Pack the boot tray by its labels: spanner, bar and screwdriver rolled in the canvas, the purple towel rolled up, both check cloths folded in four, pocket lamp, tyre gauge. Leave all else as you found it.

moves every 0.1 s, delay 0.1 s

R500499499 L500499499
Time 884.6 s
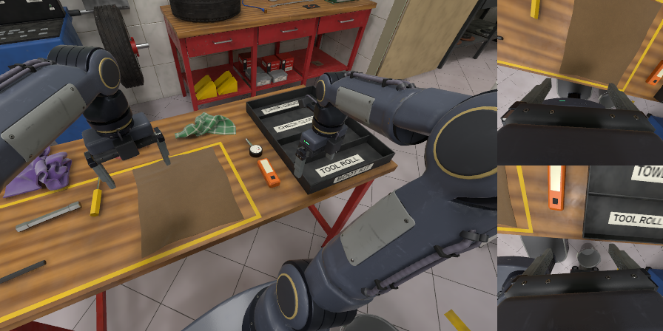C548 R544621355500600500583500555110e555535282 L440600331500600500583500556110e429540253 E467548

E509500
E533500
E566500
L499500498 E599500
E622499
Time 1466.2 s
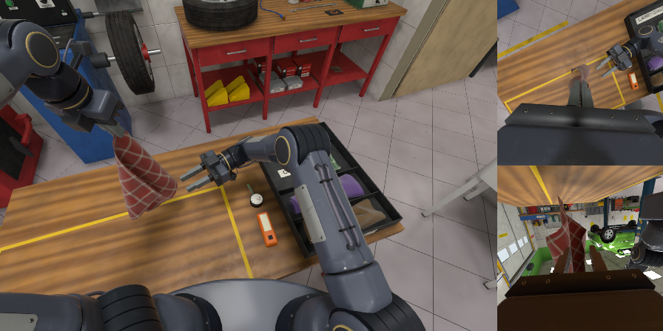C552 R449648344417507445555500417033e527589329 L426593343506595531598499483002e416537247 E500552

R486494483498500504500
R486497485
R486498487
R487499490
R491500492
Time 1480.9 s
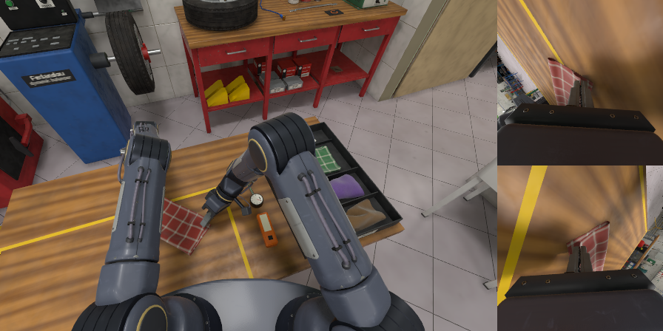C552 R461684328446576463461439431002e513573315 L410685357500575434538561569002e441603334 E500552

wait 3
R500499496 L501497499
R499499493500500500514 L502496499500500500514
R499499494500500500509 L502497498500500500509
hold
hold
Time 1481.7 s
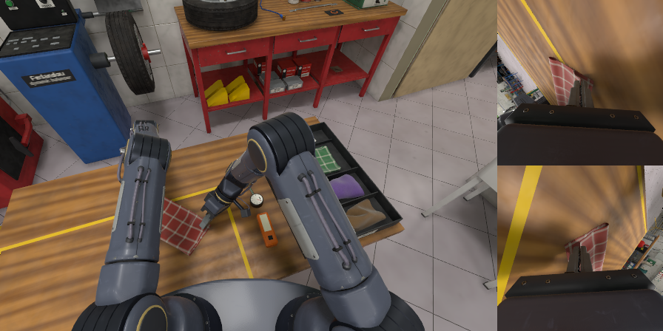C552 R461684327446576463461439431002e513572314 L410684357501575434538561569002e441603334 E500552

hold
hold
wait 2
R502499500 L500498500
R507496501500500500504 L499496506
R513493503 L498494511500501500504
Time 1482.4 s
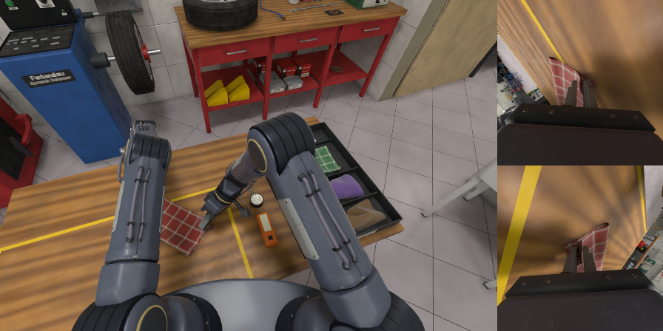C552 R461684327446576463461438431011e513572314 L410684357500575434538561569011e441603334 E500552

R515489504501499501500 L498490511501502500500
R514486503502497501506 L498486509502503499509
R511486503503494501500 L499485505504506498500
R508487503503492501505 L500485501505508498511
R507488503503492501500 L501486499505509498500e513478498
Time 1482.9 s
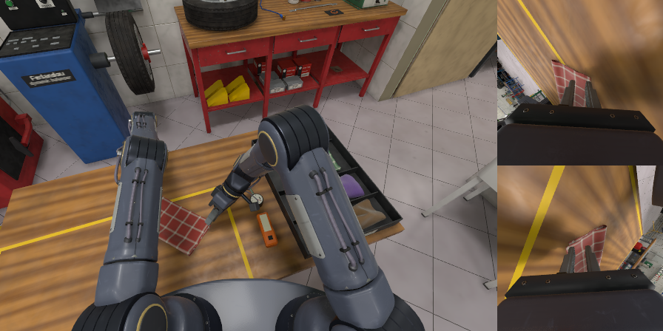C552 R468679329447576462465440428019e517567314 L409679362498577436543558569020e439603334 E500552

R506488503504492501504 L500487499505509497504e512479496
R503489503504492501500 L499489499505509497500
R502490502503493501500 L498490498504508498500
R501493501502495501500 L499493497503505499500
R500496501502497500500 L500495497502503499500
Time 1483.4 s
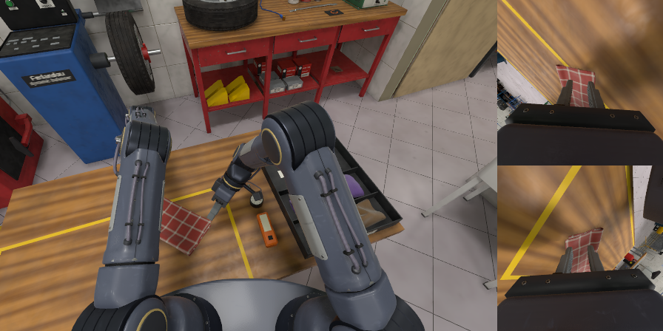C552 R470673331451577460477444420028e518564312 L408673362492583444557550565028e445591332 E500552

hold
R500499499500500500505 L500498499500501500505
R501499499
hold
hold
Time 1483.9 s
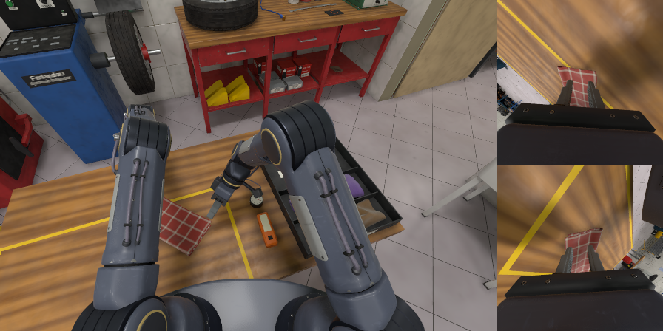C552 R469672332452578460479445419028e518564311 L408672362491584446560548564028e445588331 E500552

R501499499500500500497 L501499499501500500505
L501499499501500500497
hold
hold
hold
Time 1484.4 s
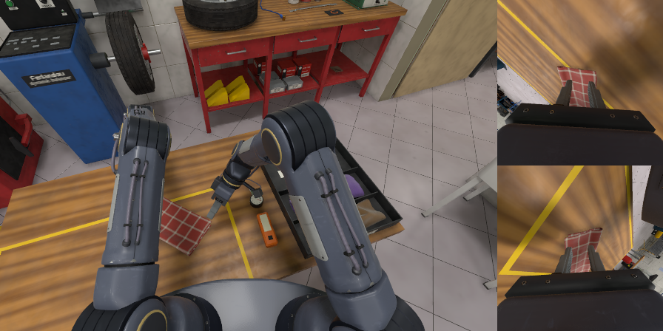C552 R470672332452578460479445419030e518564311 L408672362491584446560548564030e446588331 E500552

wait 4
R499498502502497501504 L500498491502503500504
R497496506503493501500 L499496483504507498500
R495493509505489502500 L499493476506511497500
R493493512506487502506 L500493471508514496500
R492494512507486502500 L501493469509516496500
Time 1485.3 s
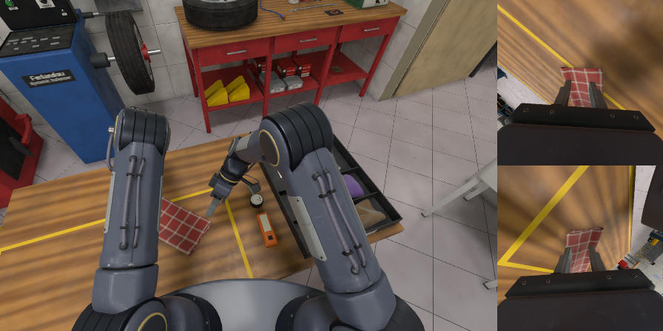C552 R468670334455579459488449415034e517565312 L407671356488587452567542561034e448578327 E500552

R492496511507486502500 L502494471509516496504
R491497510507486502500 L503495473508516496500
R490497510507486502504 L503497474508516495500
R490497509506486502500 L503498476509515495500
R490499507506486502503 L503498479509515496505
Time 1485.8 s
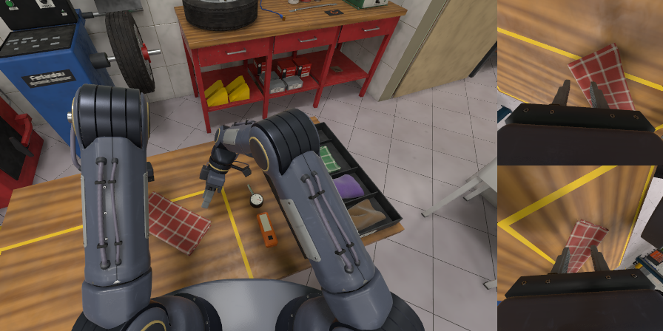C552 R463668341463583458514460409040e513569313 L407669341485595472586527543038e449556313 E500552

R490499505507487503500e489509499 L505498480508516496500
R490500504507487503500 L507499481508515495500
R490500503507486502500 L507499483509515495500
R489501502507486502503 L506499485509515496503
R489501501507486502500 L508501487509515496500
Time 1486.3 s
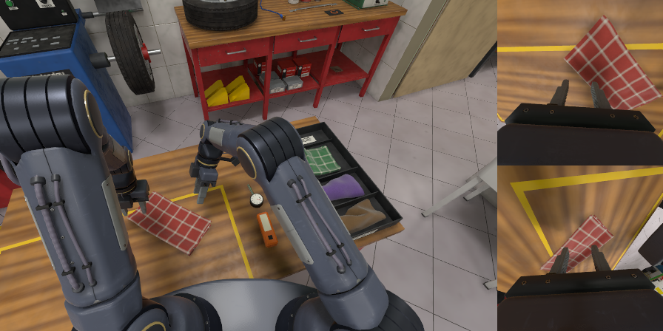C552 R457668344471587459540472413043e508573312 L410668330488599493597513518043e440544298 E500552

R489503500507485502500 L510502488509516496500
R487505499506485502500 L510504489509515496500
R486506498506485502500 L511506490509515495500
R485508498507485503500 L512508491508515495500
R483510498507485503503 L513509492509516495503
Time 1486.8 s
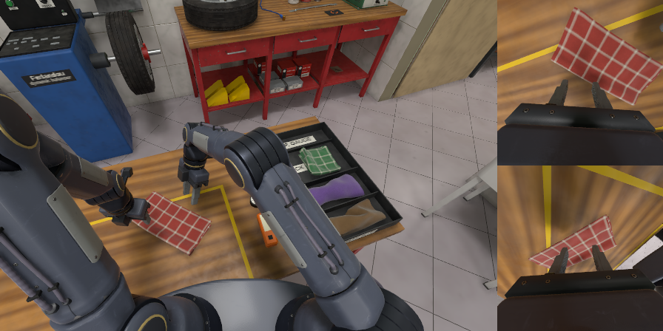C552 R449670345479591463564484425046e502578311 L415670324497599513599504490046e428541287 E500552

R483511497507485502500 L514509493509516495500
R483511495507486502500 L513510494509515495500
R484510496506487502500 L513510496508513496500
R486509496505489502500 L512509497507511497500
R490508496504491502500 L511508498506509497500
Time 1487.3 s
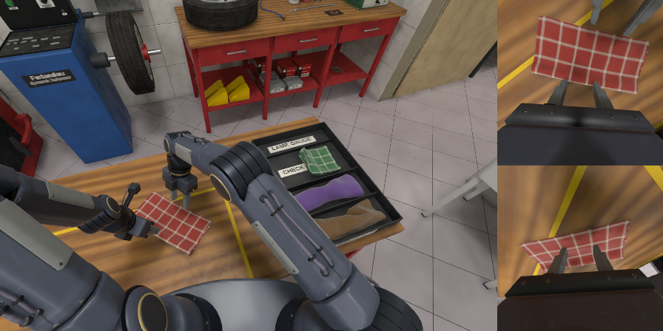C552 R440676344485594470583496445049e496585309 L422676322511596527593500463049e409546281 E500552

R494505497503494501500 L507505499504506498500
R498502498502497501500 L504502499502503499500
R500500499
hold
hold
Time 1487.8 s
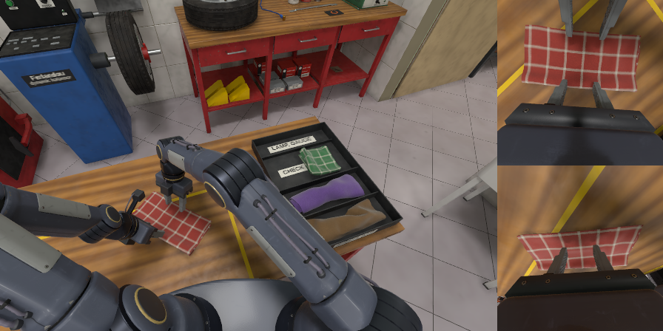C552 R436679342485595473588500453049e493588308 L425679321517593532589500453049e401551279 E500552

R501502499 L501503499
R501506499 L501507500
R501511500 L501511500
R501513500 L501514500
R500513500 L501514500
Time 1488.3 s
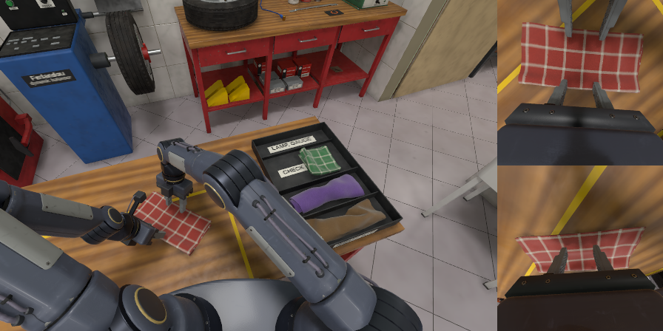C552 R436682343486595473588500453049e493590308 L425682322517593532589500454049e399553282 E500552

R500511500 L501511500
R501508498 L501508499
R501504498 L501505499
R501502498 L500502499
hold
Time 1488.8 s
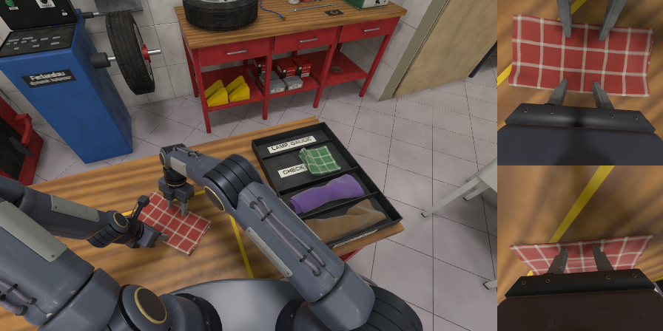C552 R436688343485595473588500453049e492593309 L425688322517593532589500454049e397559287 E500552

hold
R501502498500500500493 L501502500500500500493
hold
hold
R501502499500500500504 L501502499500500500504
hold
